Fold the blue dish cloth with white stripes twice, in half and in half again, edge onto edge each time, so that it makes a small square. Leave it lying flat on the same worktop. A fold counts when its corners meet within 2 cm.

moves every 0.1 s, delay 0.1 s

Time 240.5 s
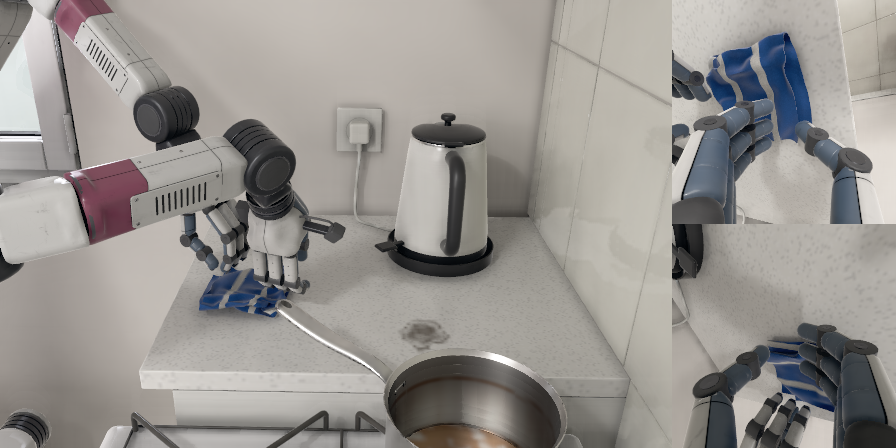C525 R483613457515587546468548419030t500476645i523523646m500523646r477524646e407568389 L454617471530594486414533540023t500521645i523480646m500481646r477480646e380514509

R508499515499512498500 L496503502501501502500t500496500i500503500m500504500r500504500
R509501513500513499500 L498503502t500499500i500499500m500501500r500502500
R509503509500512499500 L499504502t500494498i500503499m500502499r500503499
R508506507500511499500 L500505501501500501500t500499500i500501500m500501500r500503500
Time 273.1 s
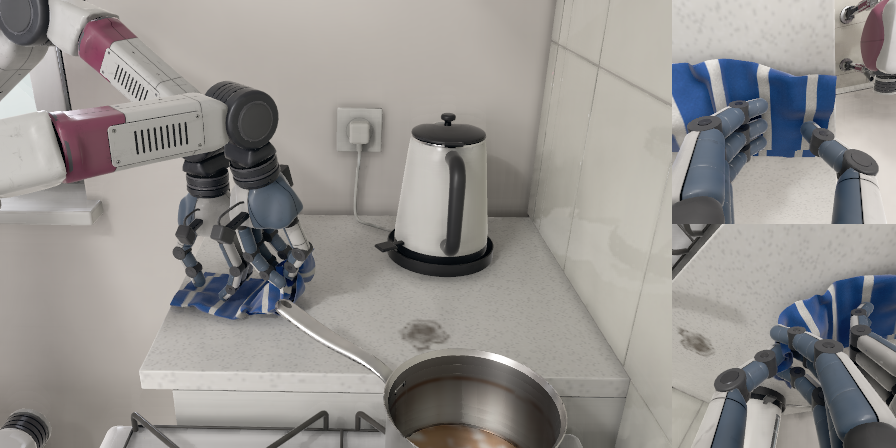C525 R481607444519597517414509550000t500494645i523496645m500511649r477495645e404553390 L453622461499600501405498530035t500527645i523475647m500475647r477474647e391528495

hold
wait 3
L500499501
hold
hold
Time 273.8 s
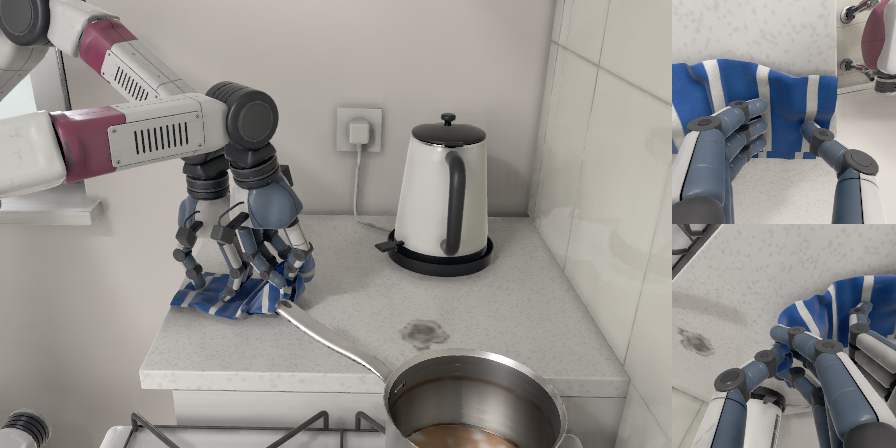C525 R481607444519597517414509550000t500494645i523496645m500511649r477495645e404553390 L453622461499600501405499530035t500527645i523475647m500475647r477474647e391528495

hold
L500501500
L500503500
L500504500
L500504500
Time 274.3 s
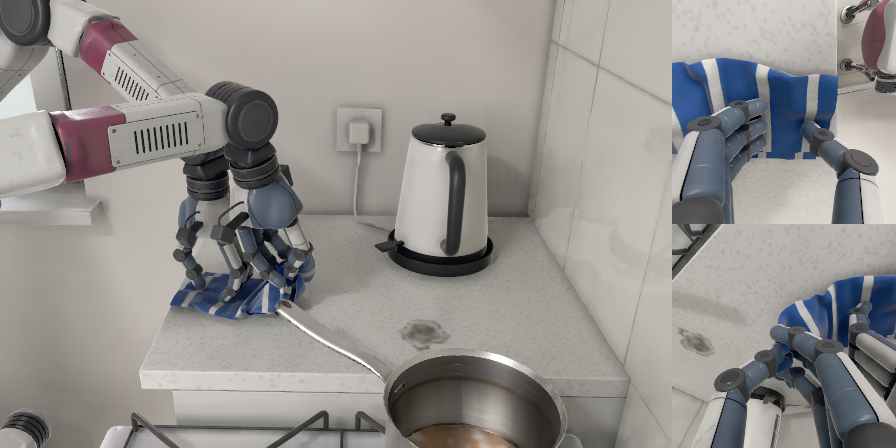C525 R481607444519597517414509550000t500494645i523496645m500511649r477495645e404553390 L453622461499600501405499530035t500527645i523475647m500475647r477474647e391528495

L499504500
Li500499500
hold
hold
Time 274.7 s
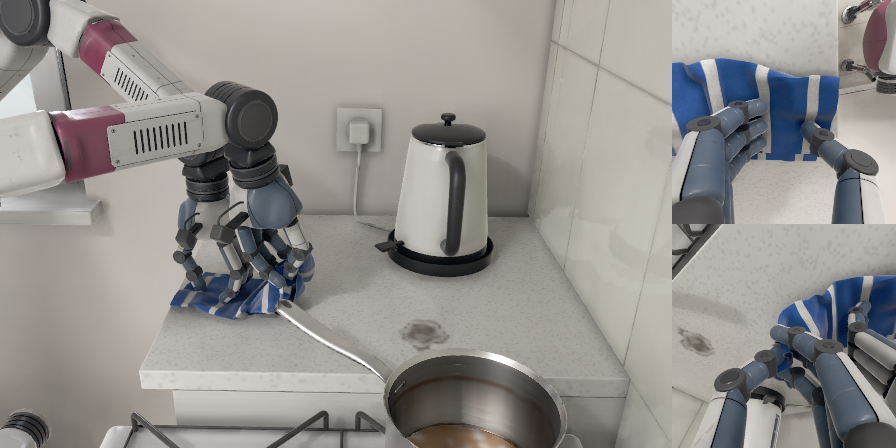C525 R481607444519597517414509550000t500494645i523496645m500511649r477495645e404553390 L453623461499600501405499530035t500527645i523475646m500475647r477474647e391528495

hold
hold
hold
R500500499501502501500 L500502502500503501500m500499500
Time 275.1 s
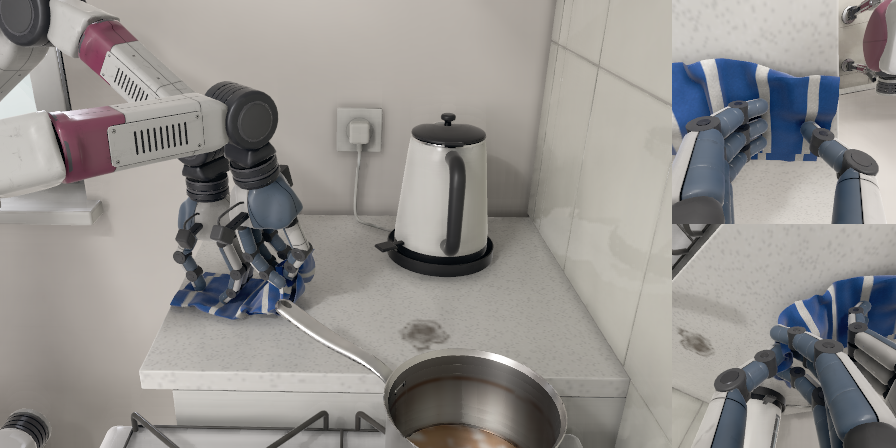C525 R481607444519597517414509550000t500494645i523496645m500511649r477495645e404553390 L453623461500600501405499530035t500527645i523475646m500475647r477474647e391528495

R500501499501505502500 L501502505500505501500i500499501r500501500
R500501499501506503500 L502503508500506501500
R499501499502507504500 L502502509500508501500
R498502498502509504500 L503502511501510501500
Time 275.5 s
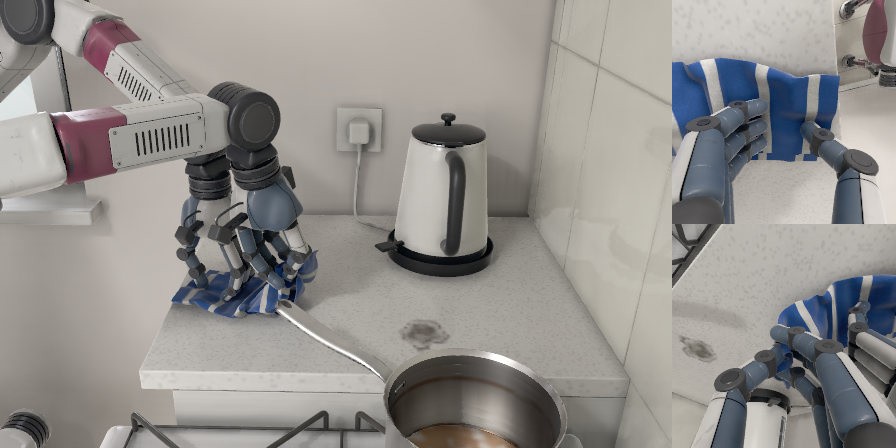C525 R480607444517597517417505556000t500494645i523496645m500511649r477495645e404554390 L453623463499600500407499537035t500527645i523475646m500474647r477475647e392528497

R499503498502510504500 L503503511501511500500
R498502498503510505500 L503503511500511500500r500499500
R497502498503510505500 L503503512500511501500
R497503497502511505500 L504502511501511501500
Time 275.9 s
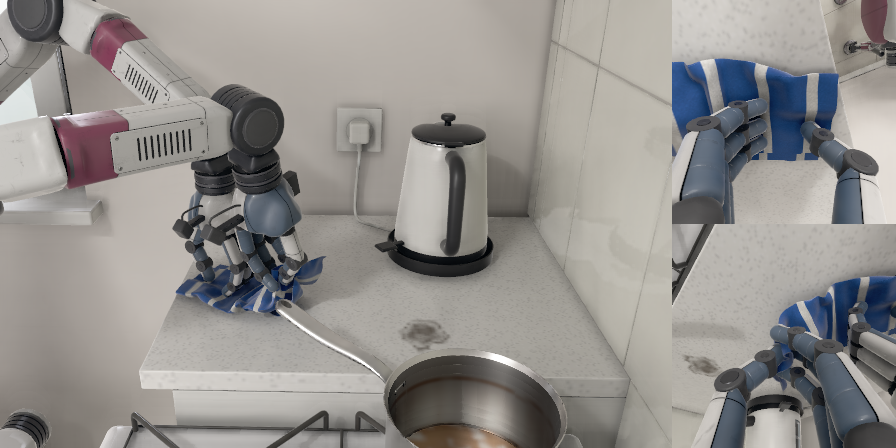C525 R479608443513597519426497568000t500494645i523496645m500511649r477495645e404554390 L455623468499600500414500551035t500527645i523474647m500474647r477475647e393528502

R497503497502511505500 L504502511501512500500
R496502497503511505500 L504503511501513500500
R494502497504511506500 L503503512500513501500
R491503496504512507500 L504503512500513501500
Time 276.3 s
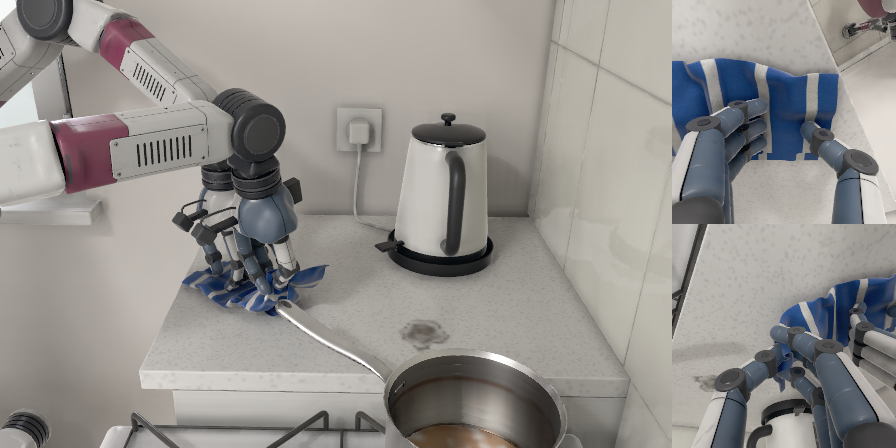C525 R478609442510597520437491577000t500494645i523496645m500511649r477495645e404555389 L456623472500600500423499564035t500527645i523474647m500474647r477475647e394529506

R490504496504513507500 L504503512501514500500
R488503496504513507500 L504503511501514500500
R487503496504513507500 L504503510501515500500m500501500
R487503496505513506500 L505503510501515500500
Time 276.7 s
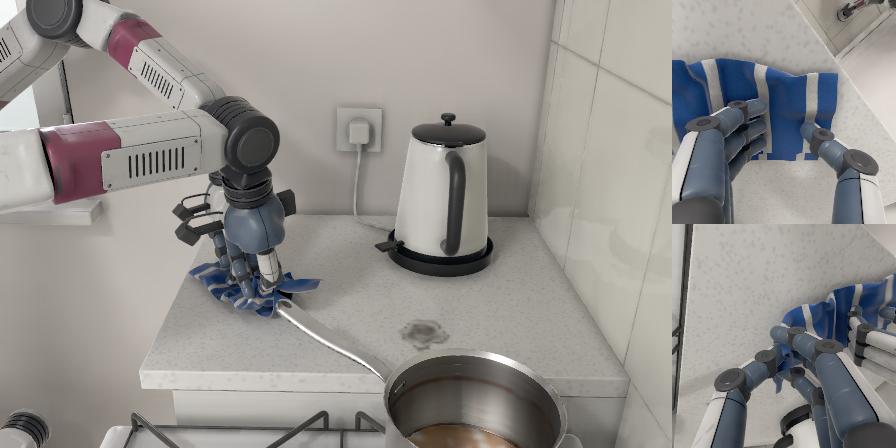C525 R472610440504597525456479587000t500494645i523496645m500511649r477495645e403555384 L458623477499600500439500579035t500527645i523474647m500474647r477475647e396530511

R487503497505513506500 L505503509501515501500
R485504497505513505500 L504503508501515501500
R484506499505514505500 L505503507500516500500
R481506499507515505500 L505503506500517500500m500499500
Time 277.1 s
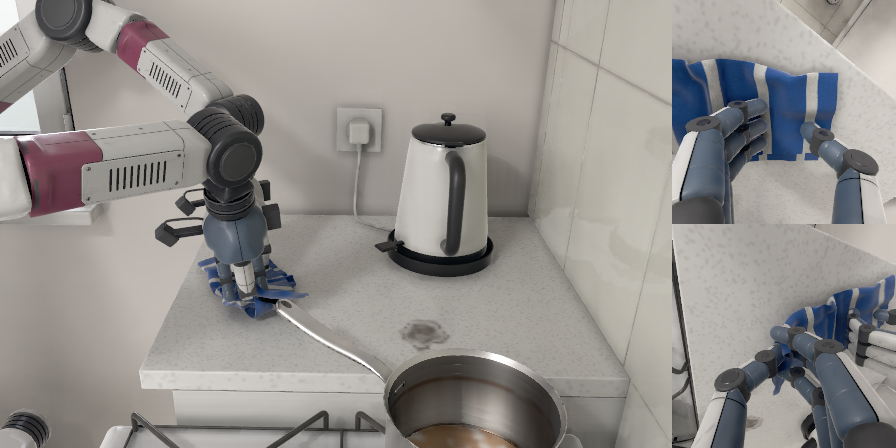C525 R466612439503595531476470592000t500494645i523496645m500511649r477495645e401553375 L460623480499600500458499591035t500527645i523474647m500475647r477475647e397532514

R478507499508516505500 L505503505501518500500r500499500
R477508498508516505500 L505502505501518500500
R476509499509516505500 L506503505501518500500
R478508500509514505500 L506503504500517500500i500501501
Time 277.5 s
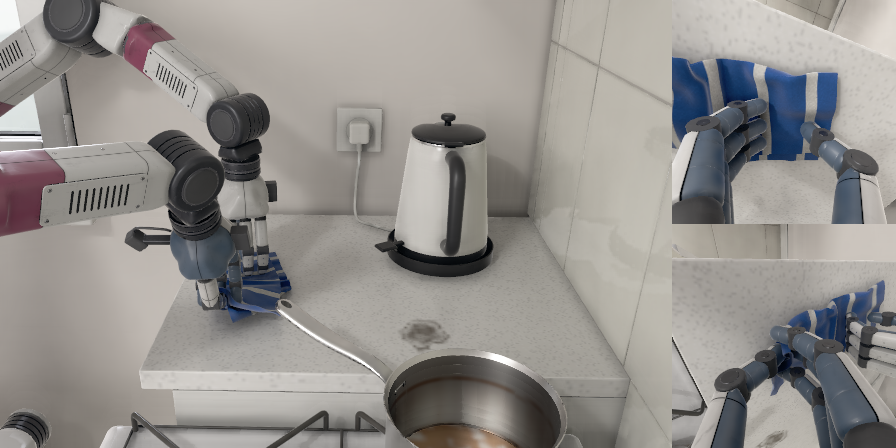C525 R458614439505592540497460592000t500494645i523496645m500511649r477495645e396552363 L462623481499600500479499598035t500527645i523474647m500474647r477474646e399534517

R480507499508512504500 L504503503500515500500
R486505500505509503500 L503503503501511500500
R491504500504506502500 L502503502501507500500i500501500r500501500
R496503500
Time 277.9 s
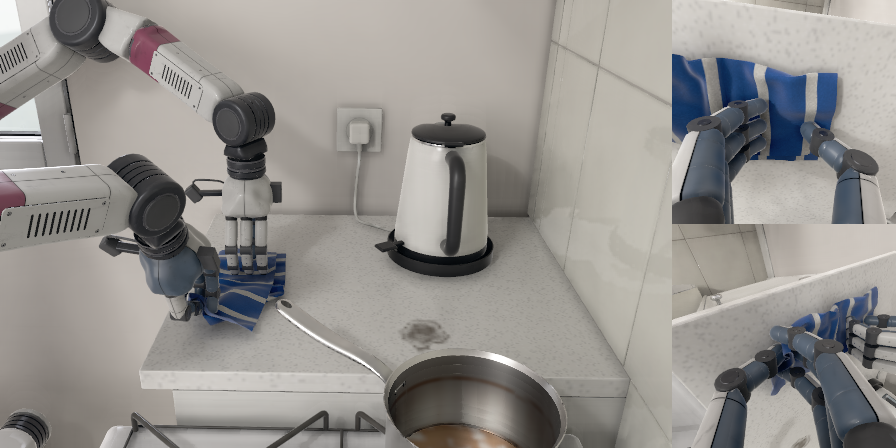C525 R450617439509587549517451585000t500494645i523496645m500511649r477495645e392552354 L464623483499600500501500600035t500527645i523474647m500474647r477474646e400536519

L501503501i500501500
R500500500500500501500
hold
hold
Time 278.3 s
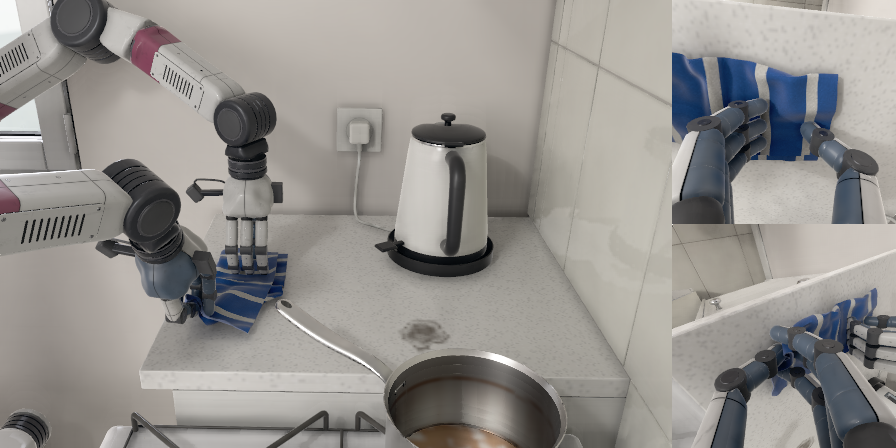C525 R449618439508586550519450584000t500494645i523496645m500511649r477495645e391552353 L464623483499600500503500600035t500527645i523475647m500474647r477474646e400536519

R502496501498499498500
R504491503496498496500
R505487504494498495500
R506486505493498495500
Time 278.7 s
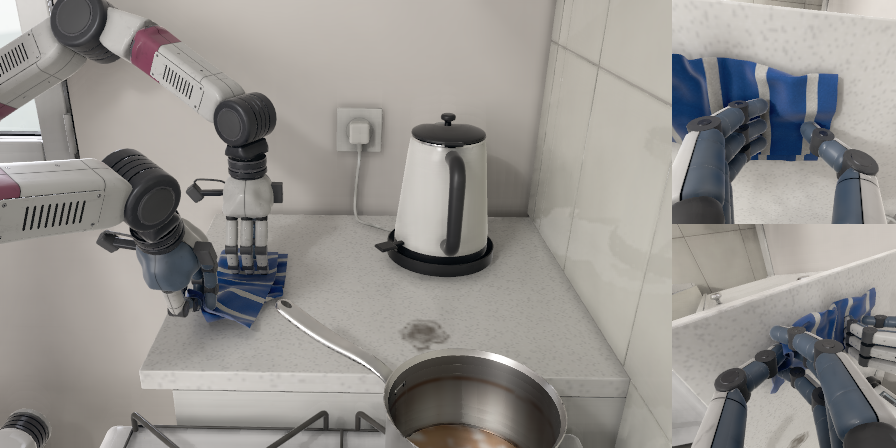C525 R450616439510587548516451586000t500494645i523496645m500511649r477495645e391550354 L464623483499600500503500600035t500527645i523475647m500474646r477475646e400536519

R507485506492498494500
R508484507492497494500
R511483509491497494500
R513483510491497493500
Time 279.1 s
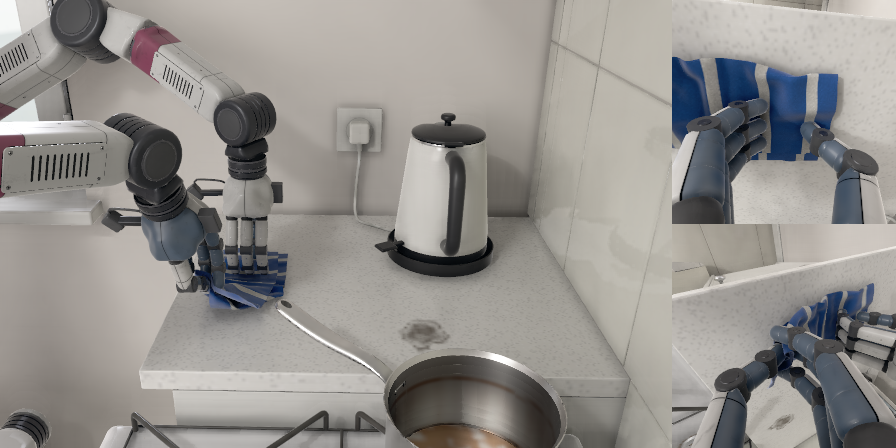C525 R453609442516591537509461592000t500494645i523496645m500511649r477495645e391544360 L464623483499600500503500600035t500527645i523475647m500474646r477475646e400536519

R513483511491497492500
R513484511491498493500
R511487509493498495500 Lr500500501
R507491506495499497500
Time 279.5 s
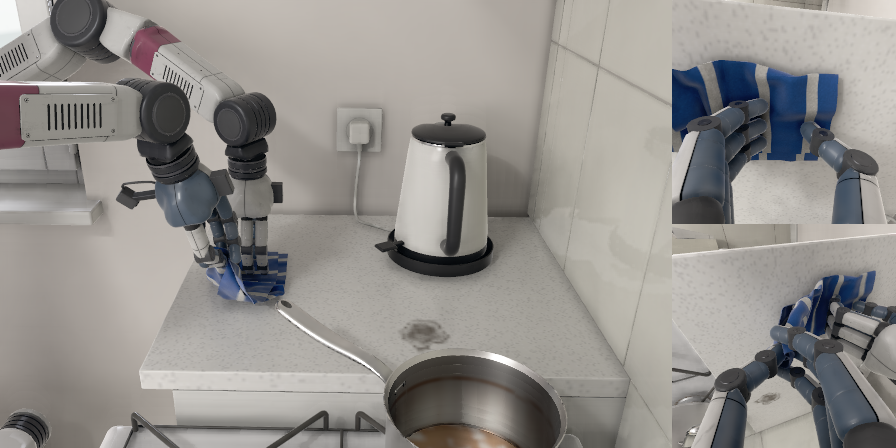C525 R459602446524594525502473596000t500494645i523496645m500511649r477495645e392538371 L464623483499600500503500600035t500527645i523475647m500474646r477475646e400536519

R503496502
R502499501499500499500
hold
Li500500499
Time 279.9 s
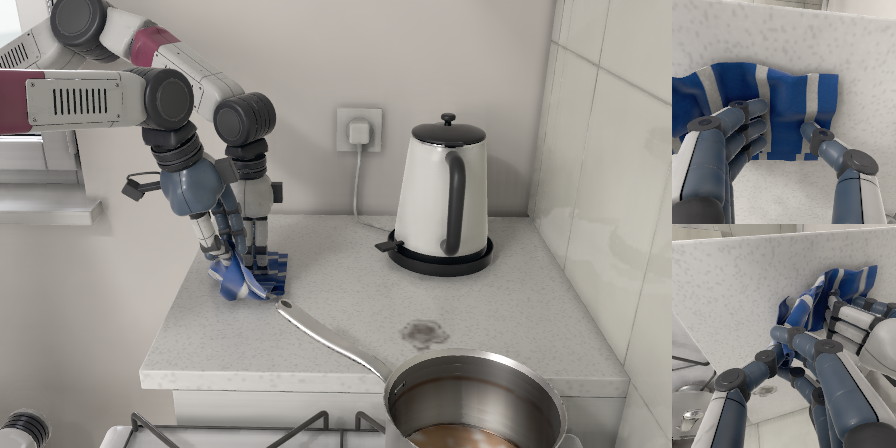C525 R460600447526594522500477597000t500494645i523496645m500511649r477495645e393536375 L464623483499600500503500600035t500527645i523475647m500474646r477475647e400536519

Lr500499500
R500500501500497499500 Li500499500
R500499502499494498500
R499498502497492497500
R499497503496491496500 Lm500501500
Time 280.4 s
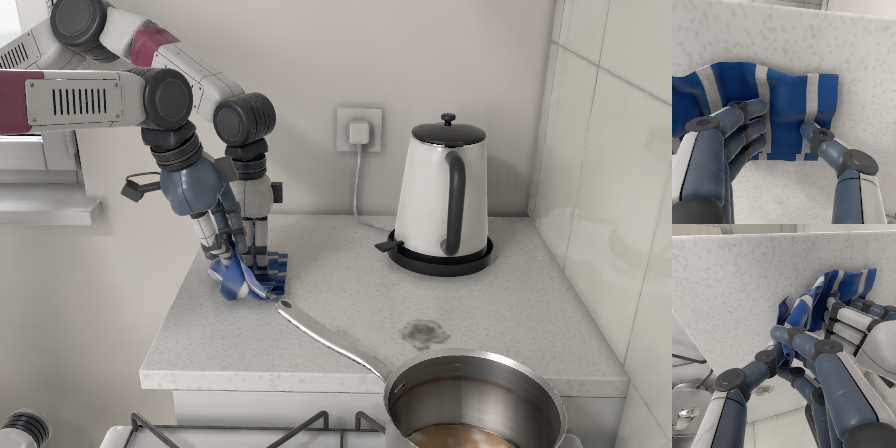C525 R460600447527594523496477597000t500494645i523496645m500511649r477495645e393536375 L464623483499600500503500600035t500527645i523474646m500474646r477474647e400536519

R499497503496489495500
R499497503496488495500
R499497503496487495500
R499497503496487495500
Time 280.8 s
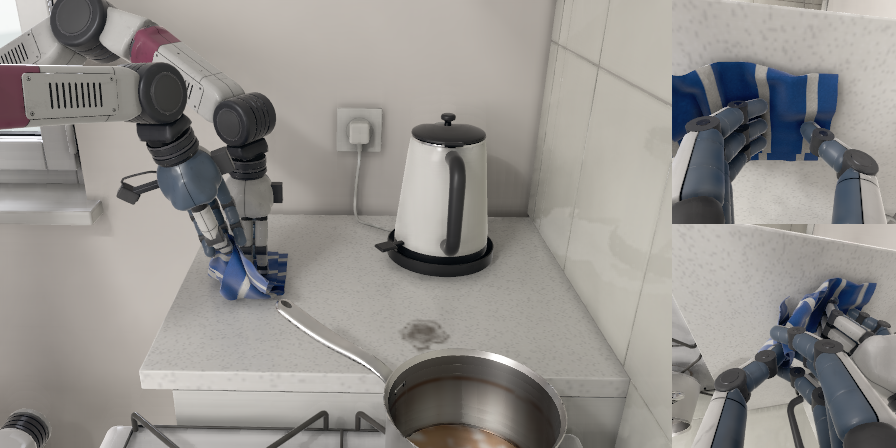C525 R459598449529593522480484597000t500494645i523496645m500511649r477495645e392535375 L464623483499600500503500600035t500527645i523474646m500475646r477474647e400536519

R499498503495487496500
R499498502495487496500
R499499502495487496500 Li500500501
R499499502495486495500
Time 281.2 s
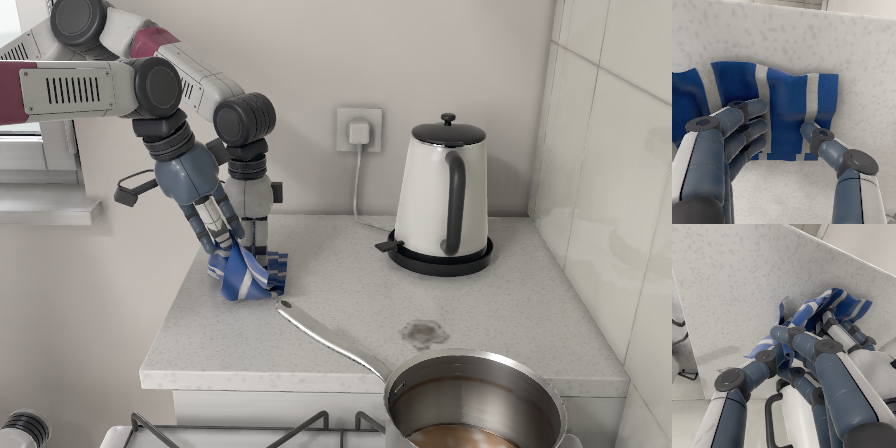C525 R459597450531593521460492591000t500494645i523496645m500511649r477495645e392535375 L464623483499600500503500600035t500527645i523474646m500475646r477474647e400536519

R499499503494485495500
R498498502494484495500
R498498502493483496500
R499499502493483496500
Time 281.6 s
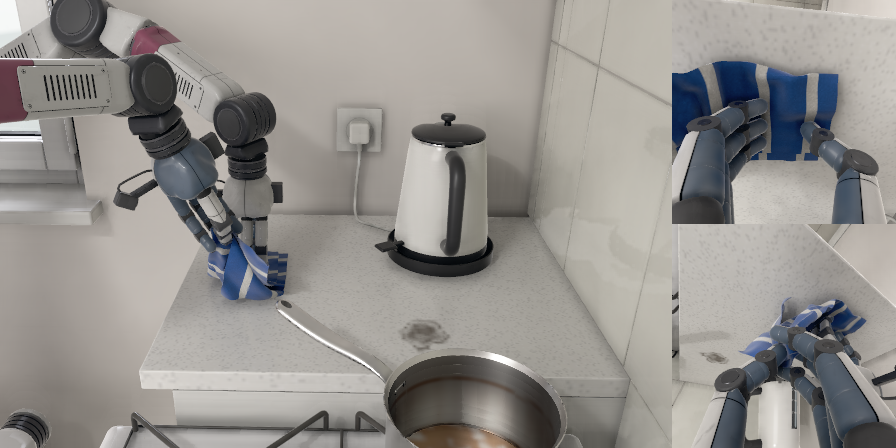C525 R458596451533592521441503581000t500494645i523496645m500511649r477495645e392535375 L464623483499600500503500600035t500527645i523475647m500475646r477474647e400536519

R499499503494484496500
R498499502494485496500
R499499501495487496500
R499499501496489497500 Li500499500
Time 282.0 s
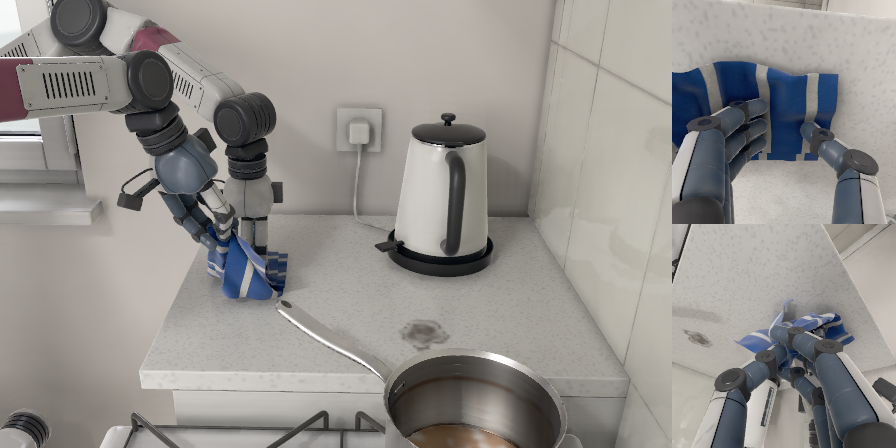C525 R457596451534592520426513566000t500495645i523496645m500511649r477495645e392536375 L464623483499600500503500600035t500527645i523475647m500475646r477474647e400536519

R499500501497492498500 Lr500500499
R499500501497495499500
hold
R501500500500499499500
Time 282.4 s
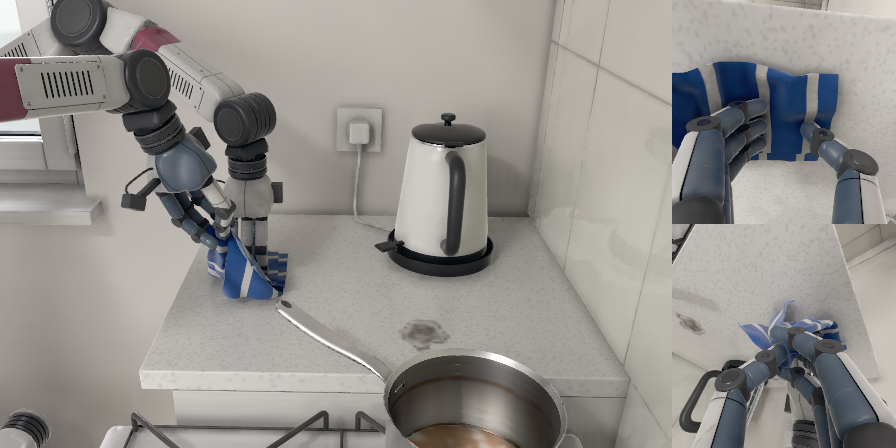C525 R457595452535592520418520553000t500495645i523496645m500511649r477495645e392536375 L464623483499600500503500600035t500527645i523475646m500475646r477475646e400536519

Lr500500501
R500500499500500500500 Lm500499500
R500500500
Li500499501
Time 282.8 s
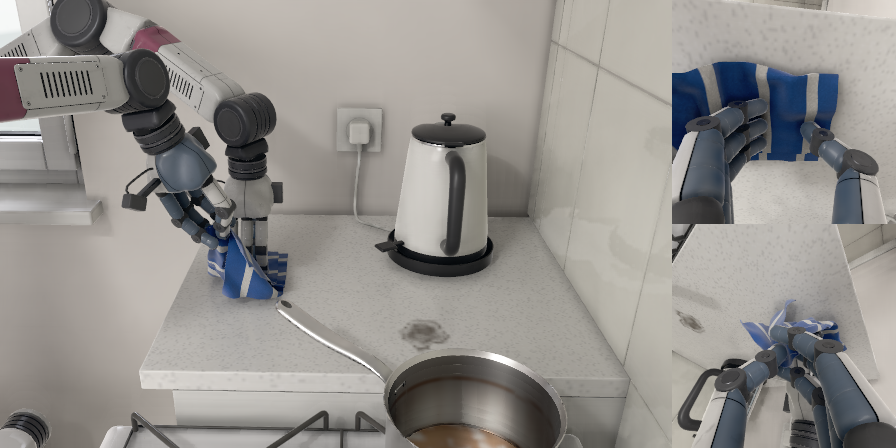C525 R457595452535592520417521552000t500495645i523496645m500511649r477495645e392536375 L464623483499600500503500600035t500527645i523475646m500475646r477475646e400536519

hold
hold
hold
hold
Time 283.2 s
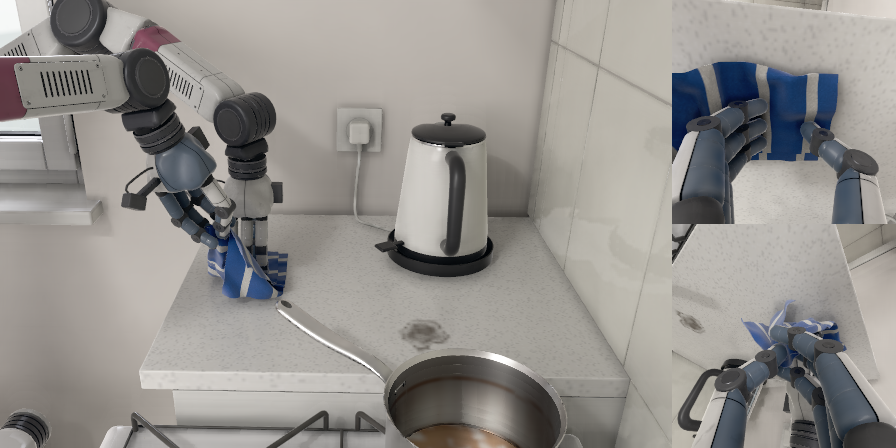C525 R457595452535592519417521552000t500495645i523496645m500511649r477495645e392536375 L464623483499600500503500600035t500527645i523474647m500474646r477475647e400536519

hold
R499501502501501500500 L501503501500502500500
R498502504501501501500 L503503501500504500500
R497503506502502501500 L505503502501505500500
R497505507502502501500 L506503502501506499500
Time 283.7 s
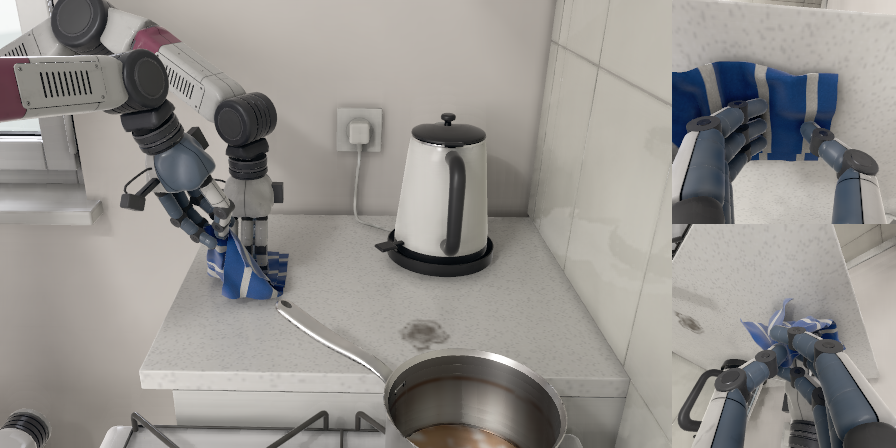C525 R456596453535592520418520553000t500495645i523496645m500511649r477495645e392536375 L465623483499600500505500600035t500527645i523474647m500474646r477475647e400537520

R496505506503503501500 L506503502501507499500r500499500
R496505506503503501500 L506503502500507500500
R496506505503504501500 L507503502500507500500
R495507505503504501500 L507503502501507500500
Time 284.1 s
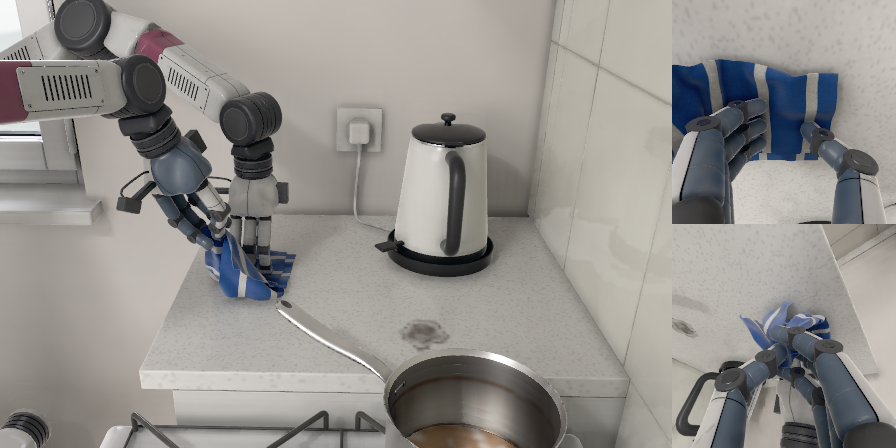C525 R455597455534591522420517557000t500495645i523496645m500511649r477495645e393536376 L467623484499600500515500599035t500527645i523474647m500474646r477474647e402539520

R494508504503504501500 L507503502501507500500i500501500
R493509504504505502500 L507503501500507500500
R493510504504506502500 L507503501500507499500
R493509503503505502500 L506503501501506499500
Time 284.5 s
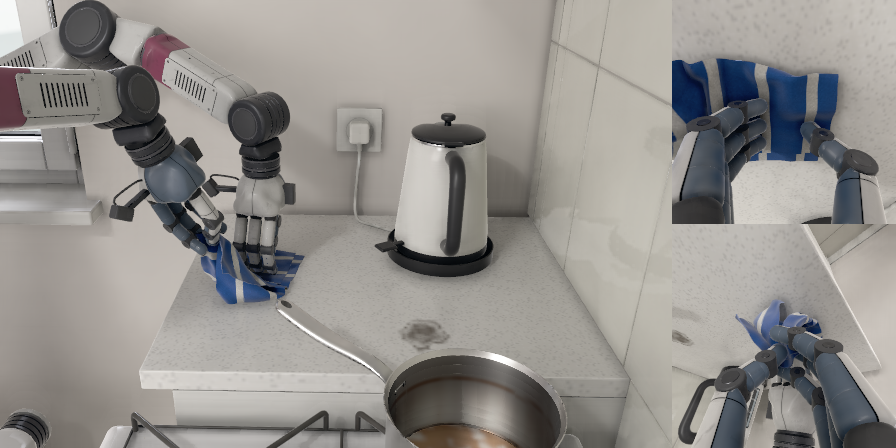C525 R452601457534591524423512563000t500495645i523496645m500511649r477495645e393536375 L470623484499600500525500597035t500527645i523474647m500474646r477474646e403542519

R495507502503503501500 L505502501501505500500m500501500
R497505501502502501500 L503503501500504500500
R499503501 L502503500
hold
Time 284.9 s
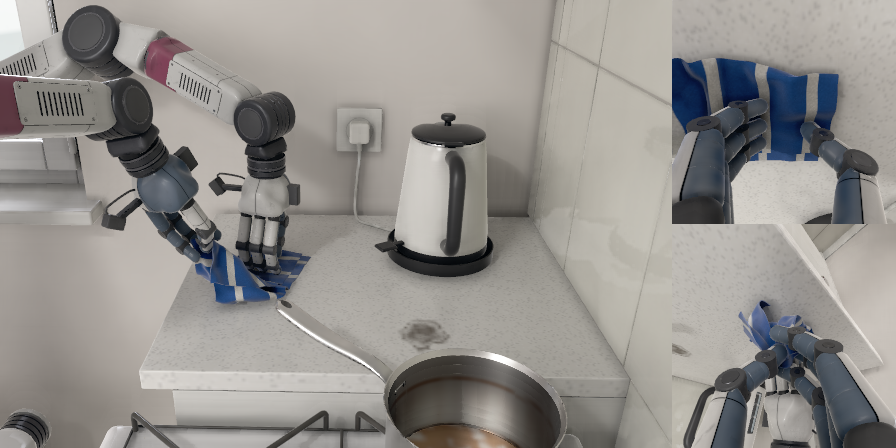C525 R450604458534590526427508568000t500495645i523496645m500511649r477495645e393536375 L471623484499600501532500595035t500527645i523475646m500474646r477474646e404543519

Lr500500501
hold
hold
R499502502501501500500 L503503501501502500500
R498505503502502500500 L505503502501504500500
